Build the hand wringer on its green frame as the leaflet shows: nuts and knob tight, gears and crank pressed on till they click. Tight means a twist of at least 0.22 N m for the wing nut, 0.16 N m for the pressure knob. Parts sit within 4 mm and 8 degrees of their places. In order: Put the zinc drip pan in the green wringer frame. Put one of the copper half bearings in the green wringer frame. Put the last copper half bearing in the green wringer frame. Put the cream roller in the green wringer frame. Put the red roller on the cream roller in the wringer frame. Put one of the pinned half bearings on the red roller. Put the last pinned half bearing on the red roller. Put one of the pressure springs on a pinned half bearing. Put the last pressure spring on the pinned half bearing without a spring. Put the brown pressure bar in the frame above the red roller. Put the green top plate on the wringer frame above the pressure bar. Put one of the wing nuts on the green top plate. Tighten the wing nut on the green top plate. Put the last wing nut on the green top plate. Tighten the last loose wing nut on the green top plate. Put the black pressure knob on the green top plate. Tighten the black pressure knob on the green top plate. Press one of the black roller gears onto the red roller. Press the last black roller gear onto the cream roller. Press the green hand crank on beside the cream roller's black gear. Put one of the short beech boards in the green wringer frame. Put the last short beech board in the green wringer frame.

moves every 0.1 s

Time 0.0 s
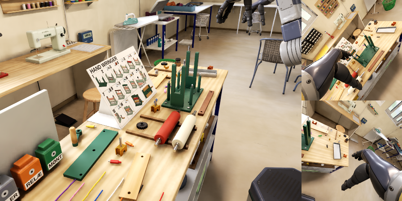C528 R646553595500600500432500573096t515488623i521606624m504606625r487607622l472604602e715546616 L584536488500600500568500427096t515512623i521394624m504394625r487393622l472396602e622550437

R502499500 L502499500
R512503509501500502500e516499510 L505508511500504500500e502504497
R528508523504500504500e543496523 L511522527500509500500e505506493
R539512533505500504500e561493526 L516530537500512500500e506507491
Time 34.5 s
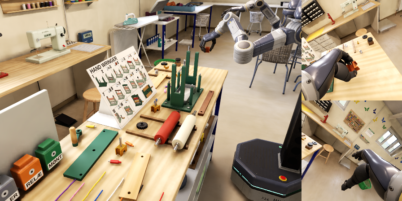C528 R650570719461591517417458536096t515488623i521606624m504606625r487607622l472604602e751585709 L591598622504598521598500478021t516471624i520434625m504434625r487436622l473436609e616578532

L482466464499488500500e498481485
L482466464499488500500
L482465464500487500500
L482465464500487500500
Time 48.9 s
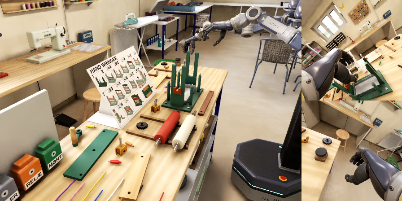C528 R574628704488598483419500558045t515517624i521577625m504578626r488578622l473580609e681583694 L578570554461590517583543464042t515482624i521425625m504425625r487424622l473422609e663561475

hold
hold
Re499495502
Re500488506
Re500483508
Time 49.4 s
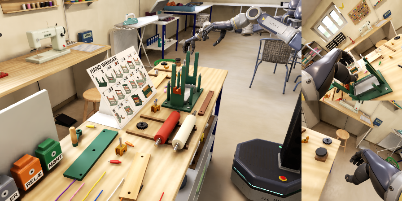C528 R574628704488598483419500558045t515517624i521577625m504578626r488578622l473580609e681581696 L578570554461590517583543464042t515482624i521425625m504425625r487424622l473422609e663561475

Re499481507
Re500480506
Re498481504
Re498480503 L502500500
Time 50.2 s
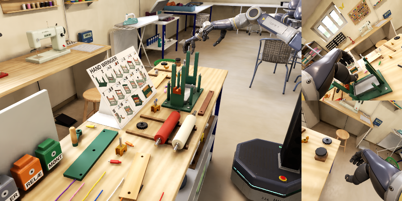C528 R574628704488598483419500558045t515517624i521577625m504578626r488578622l473580609e680564700 L578570554461590517583543464042t515482624i521425625m504425625r487424622l473422609e663561475

hold
hold
hold
R502481500
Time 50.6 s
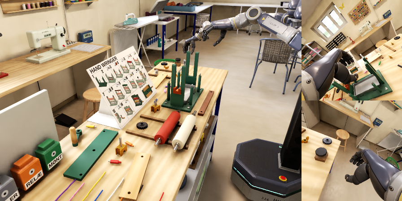C528 R574627704488598483419500558045t515517624i521577625m504578626r488578622l473580609e680564700 L578570554461590517583543464042t515482624i521425625m504425625r487424622l473422609e664561475

R502466500
R502474501e499486501
R501491500
hold
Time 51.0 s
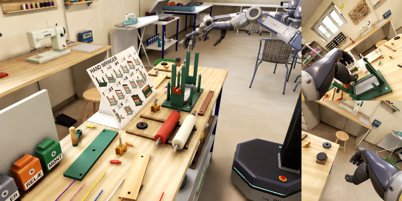C528 R574618704488598483419500558045t515517624i521577625m504578626r488578622l473580609e681558701 L578570554461590517583543464042t515482624i521425625m504425625r487424622l473422609e664561475

hold
hold
hold
B501502501
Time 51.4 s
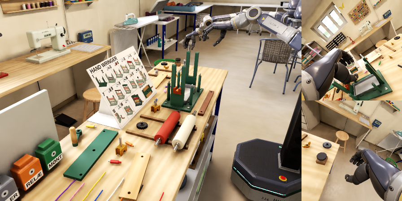C528 R574619704488598483419500558045t515517624i521577625m504578626r488578622l473580609e681558701 L578570554461590517583543464042t515482624i521425625m504425625r487424622l473422609e664561475

B504509504
B508518508
R499500497 B511527511
B515535515
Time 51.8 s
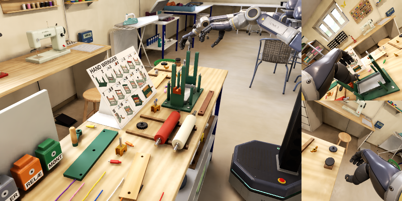C528 R564619694488598482417500556045t515517624i521577625m504578626r488578622l473580609e672559694 L572570544460590515584543466042t515482624i521425625m504425625r487424622l473422609e660561469

B518543519
B521549522
B523554523
B524558525
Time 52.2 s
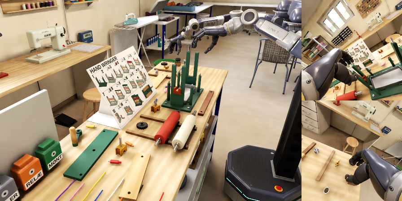C528 R539619665489598482413500550045t515517624i521577625m504578626r488578622l473580609e649558675 L557570516459590513586543472042t515482624i521425625m504425625r487424622l473422609e651561449

B524561526
B525561527
B525560526
B524558525
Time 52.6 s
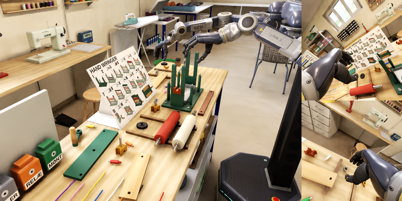C528 R512619628491598481410500543045t515517624i521577625m504578626r488578622l473580609e621558648 L543570481458590510588543479042t515482624i521425625m504425625r487424622l473422609e642561422

B522554524
B520549522
B518543519
B515536515
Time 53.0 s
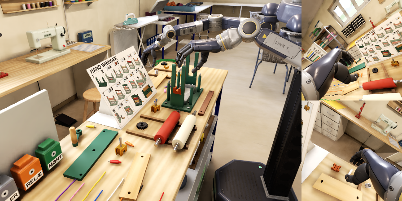C528 R494619598492598481407500537045t515517624i521577625m504578626r488578622l473580609e601558624 L534570453458590507589543485042t515482624i521425625m504425625r487424622l473422609e637561400

B512527512
L502498503 B508518508
B504509504
hold
